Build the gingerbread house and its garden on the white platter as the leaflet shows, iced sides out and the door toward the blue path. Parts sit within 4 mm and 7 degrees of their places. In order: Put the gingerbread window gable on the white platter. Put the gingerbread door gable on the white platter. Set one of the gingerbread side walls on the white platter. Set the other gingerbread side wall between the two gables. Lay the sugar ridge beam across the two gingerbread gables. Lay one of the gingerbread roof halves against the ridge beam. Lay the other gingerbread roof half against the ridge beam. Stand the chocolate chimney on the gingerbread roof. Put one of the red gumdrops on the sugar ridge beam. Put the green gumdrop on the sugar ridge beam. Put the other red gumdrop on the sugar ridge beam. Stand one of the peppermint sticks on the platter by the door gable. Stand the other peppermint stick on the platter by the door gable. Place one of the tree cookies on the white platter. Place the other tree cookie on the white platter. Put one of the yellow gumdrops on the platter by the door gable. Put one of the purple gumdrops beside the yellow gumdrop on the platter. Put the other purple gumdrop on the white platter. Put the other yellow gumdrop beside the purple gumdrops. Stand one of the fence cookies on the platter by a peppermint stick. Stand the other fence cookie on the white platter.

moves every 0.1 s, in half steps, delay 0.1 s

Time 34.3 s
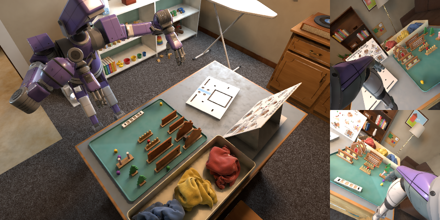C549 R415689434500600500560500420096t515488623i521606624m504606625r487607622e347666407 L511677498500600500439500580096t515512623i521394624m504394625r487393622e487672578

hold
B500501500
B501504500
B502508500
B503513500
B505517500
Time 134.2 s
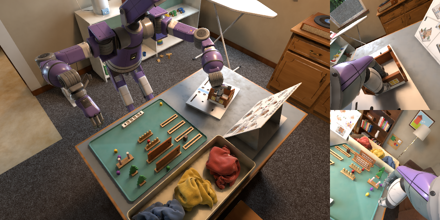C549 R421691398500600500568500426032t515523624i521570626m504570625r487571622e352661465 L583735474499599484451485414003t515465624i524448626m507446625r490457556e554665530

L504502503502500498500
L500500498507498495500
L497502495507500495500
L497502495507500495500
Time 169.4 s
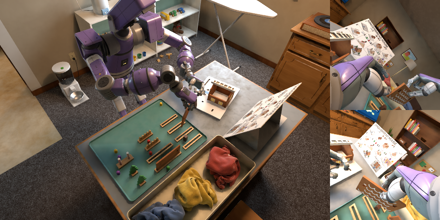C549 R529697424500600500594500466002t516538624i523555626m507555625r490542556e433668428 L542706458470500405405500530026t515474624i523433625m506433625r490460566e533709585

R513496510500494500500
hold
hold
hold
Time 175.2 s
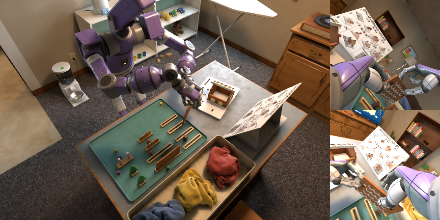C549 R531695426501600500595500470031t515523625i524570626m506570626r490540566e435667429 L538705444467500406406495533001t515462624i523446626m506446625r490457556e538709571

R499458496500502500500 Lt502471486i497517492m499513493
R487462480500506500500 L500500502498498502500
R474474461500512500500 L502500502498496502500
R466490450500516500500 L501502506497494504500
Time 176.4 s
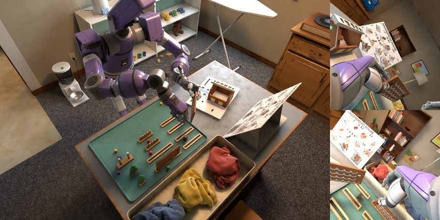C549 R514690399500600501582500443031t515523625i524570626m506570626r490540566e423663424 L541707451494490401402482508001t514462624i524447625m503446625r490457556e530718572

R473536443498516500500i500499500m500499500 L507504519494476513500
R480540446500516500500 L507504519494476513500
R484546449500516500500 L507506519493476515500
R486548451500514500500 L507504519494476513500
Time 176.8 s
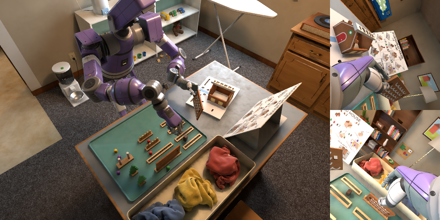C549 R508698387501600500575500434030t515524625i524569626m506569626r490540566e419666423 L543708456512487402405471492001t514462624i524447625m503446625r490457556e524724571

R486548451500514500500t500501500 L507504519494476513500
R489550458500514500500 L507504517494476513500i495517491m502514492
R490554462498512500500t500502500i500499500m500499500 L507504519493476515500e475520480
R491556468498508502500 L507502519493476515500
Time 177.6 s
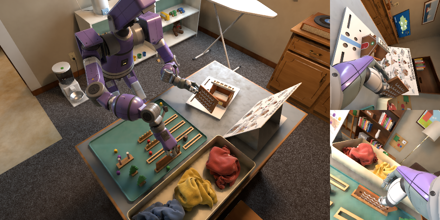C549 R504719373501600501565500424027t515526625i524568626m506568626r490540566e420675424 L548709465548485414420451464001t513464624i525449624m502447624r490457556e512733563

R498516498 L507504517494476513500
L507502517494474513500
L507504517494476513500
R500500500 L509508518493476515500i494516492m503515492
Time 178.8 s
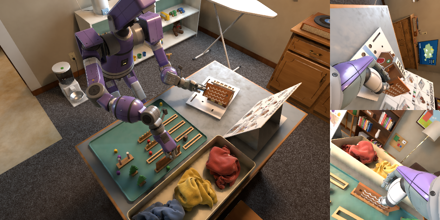C549 R504722373501600500565500424027t515526625i524568626m506568626r490540566e420677424 L561719479583494445458429443001t514463624i524449625m507446625r490457556e501738553

L507506505m498511494
hold
hold
L500500500
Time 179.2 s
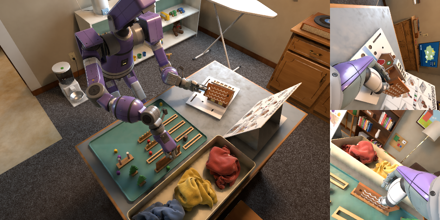C549 R504722373501600500565500424027t515526625i524568626m506568626r490540566e420677424 L562720480584495447459429442001t514463624i524448625m507445625r490457556e501738553

Lt506469485m498512494
hold
hold
L502502502498500502500t507469485m500514493
L502502502495502503500
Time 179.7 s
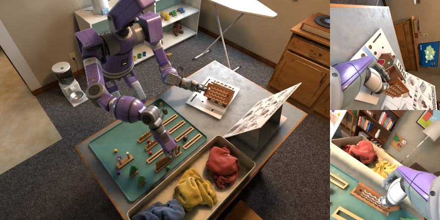C549 R504722373501600500565500424027t515526625i524568626m506568626r490540566e420677424 L562720480584495447459429442001t513463624i524448625m505445625r490457556e501738553

L503502505495502503500e506498511
L505504507493502505500
L505506507491504507500
L505504507491504507500
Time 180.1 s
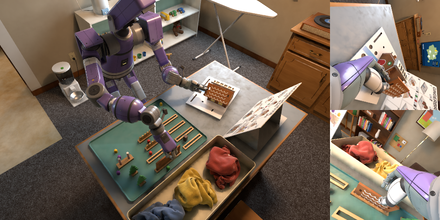C549 R504722373501600500565499424027t515526625i524568626m506568626r490540566e420676424 L563721480584495446461426446001t514463624i524448625m506446625r490457556e502738555

L505504507491504505500
L505506509491504505500
L505508509491504505500
L507510509493502505500
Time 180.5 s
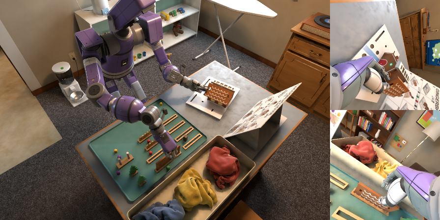C549 R504722373501600500565500424027t515526625i524568626m506568626r490540566e420677424 L564722482582495444462421452001t514463624i524448625m506446625r490457556e501738558

L507510509
L507508509
L503508505t508469485m499513494
L502504502
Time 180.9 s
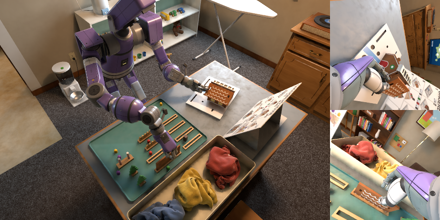C549 R504722373501600500565500424027t515526625i524568626m506568626r490540566e420677424 L565724484582495443464418455001t514463624i524448625m506446625r490457556e501738561

hold
hold
L500500500
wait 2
L500502500502500498500
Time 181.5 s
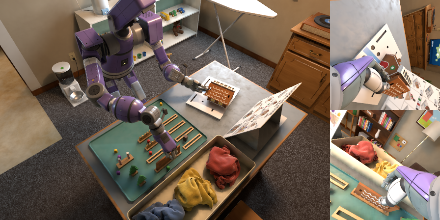C549 R504722373501600500565500424027t515526625i524568626m506568626r490540566e420677424 L566724484582495443464419455001t515463624i524448625m507446625r490457556e501738562

L500504500507502495500
L502504500507502495500
hold
L502500502
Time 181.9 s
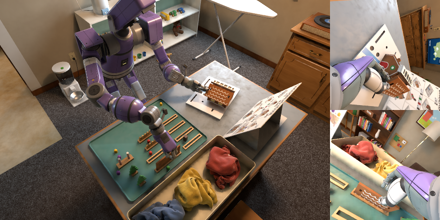C549 R504722373501600500565500424027t515526625i524568626m506568626r490540566e420677424 L566725484581496442462421452001t515463624i524448625m507446625r490457556e501738562

hold
L502502502
L502504502t508468484
L501504504
L501504504
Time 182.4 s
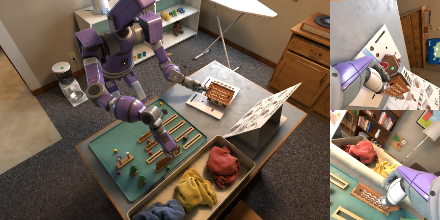C549 R504722373501600500565500424027t515526625i524568626m506568626r490540566e420677424 L566725485581496442462421452001t515463624i524448625m507446625r490457556e501738563

L502504502
L502504502
L504504503
L504504503
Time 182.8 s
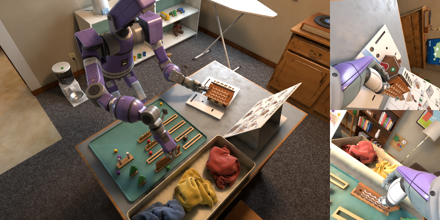C549 R504722373501600500565500424027t515526625i524568626m506568626r490540566e420677424 L566726485581496442462421452001t515463624i524448625m507446625r490457556e501738564

L502504502
L502504502
L502504502
L502504502
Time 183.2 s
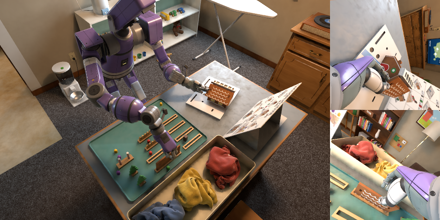C549 R504722373501600500565500424027t515526625i524568626m506568626r490540566e420677424 L567727486581495442461421452001t515463624i524448625m507446625r490457556e501738565

L502502502
L502502502
L502502502
hold
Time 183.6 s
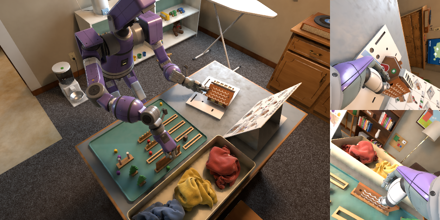C549 R504722373501600500565500424027t515526625i524568626m506568626r490540566e420677424 L567727486581495442461421452001t515463624i524448625m507446625r490457556e501738565

L500500500
hold
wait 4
Lt506478491i497511495m499509495
Lt501495498i499502499m500502499
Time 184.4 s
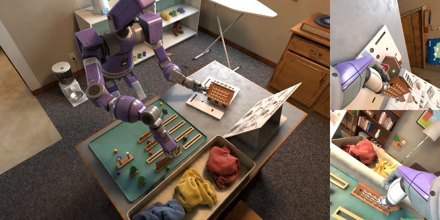C549 R504722373501600500565500424027t515526625i524568626m506568626r490540566e420677424 L567727486581496442461421452001t515463624i524448625m507446625r490457556e501738565

Lt500501500i500499500m500499500
Lt500501500i500498500m500499500
Lt500501500i500498500m500498500
Lt501501500i500497500m500497500
Lt501506500i500492500m500491500r500501502
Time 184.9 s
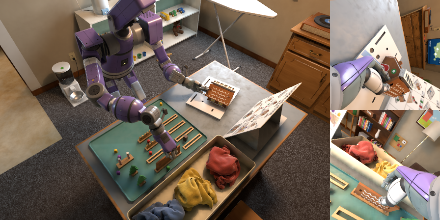C549 R504722373501600500565500424027t515526625i524568626m506568626r490540566e420677424 L567727486581496442461421452006t515466624i524446625m507444625r490457556e501738565

Lt501509500i500490501m500490500r500501505
Lt500506500i500491501r500501506
Lt500501500m499497500r500501505
Lr500501505
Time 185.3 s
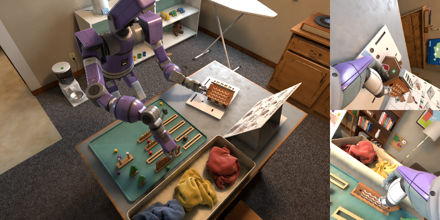C549 R504722373501600500565500424027t515526625i524568626m506568626r490540566e420677424 L567727486581495442461421452024t515474624i524436626m507434625r490458561e501738565

Li499499500r500501504
hold
hold
R500502500 L495500503r500500501
R500504500i500499500m500499500 L491500507
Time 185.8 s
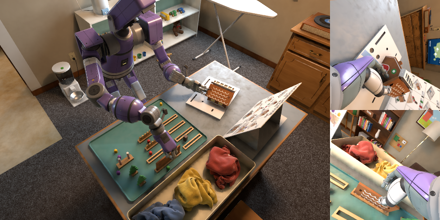C549 R504722373501600500565500424027t515526625i524568626m506568626r490540566e420677424 L567727486581495442461421452023t515472624i523434626m506434625r490460565e501738565

R500508500 L484502512
R500512500t500501500 L477502515
R498514500 L469496513
R498516502m500499500 L465488506t500501500
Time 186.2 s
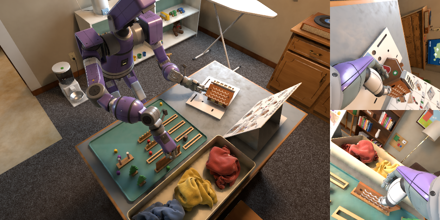C549 R504723373501600500565500424026t515526625i524567626m506567626r490540566e420677424 L564728489581496442461421452023t515472624i523434626m506434625r490460566e499738568

R498516502 L468480495
R500518502i500499500 L474474486i500499500m500499500
R500514502 L479472482
R500514502 L481474481
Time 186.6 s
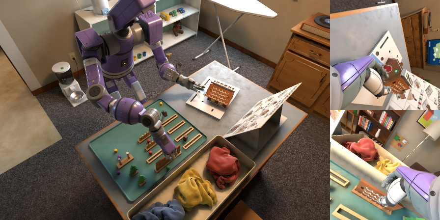C549 R503727373501600500565500424024t515527625i524567626m506566626r490540566e420679425 L557724488581496442461421452024t515473624i523434626m506434625r490460566e496739566

R498510500 L484478485
R498508500 L487484490
R500506500 L491490492
L495496495
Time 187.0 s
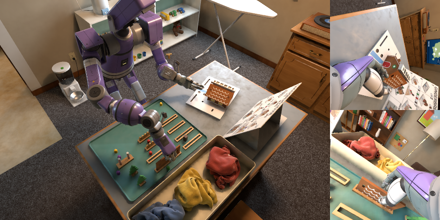C549 R503729373500600500565500424024t515527625i524566626m506566626r490540566e419680425 L554719485581496442462421452025t515473624i523433626m506433625r490460566e495740560

L498498498
R500500500
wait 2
Rt500507500i500494500m500494500
hold
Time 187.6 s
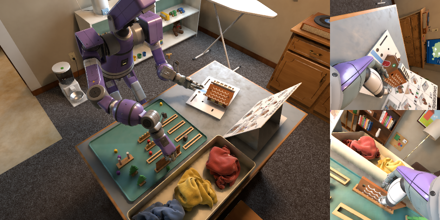C549 R503730373501600500565500424024t515527625i524566626m506566626r490540566e419680425 L553718484581495442461421452025t515473624i523433626m506433625r490460566e495740559

Rt500507500i500494500m500494500
Rt500506500i500494500m500494500
Rt499506500i500494500m500494500
Rt499506499i500494499m500494499
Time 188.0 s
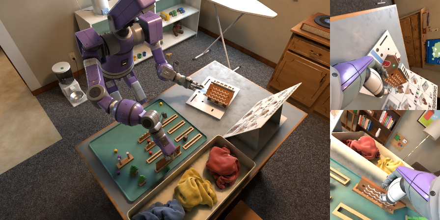C549 R503730373501600500565500424009t516535625i524559626m506559626r490540566e419680425 L553718484581495442461421452025t515473624i523433626m506433625r490460566e495740559

Rt500502499i500494499
Rt501511496i499496498m500496497
Rt502520493i498493497m499493496r500500497
Rt503526489i497490496m499490495
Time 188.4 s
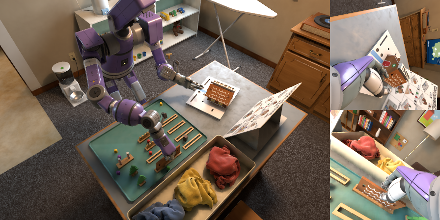C549 R503730373501600500565500424003t515536625i524554626m506555625r490540566e419680425 L553718484581495442461421452025t515473624i523433626m506433625r490460566e495740559

Rt503524490i497489496r500500497
Ri497488495r500500497
Rm499489494
Rr500500497
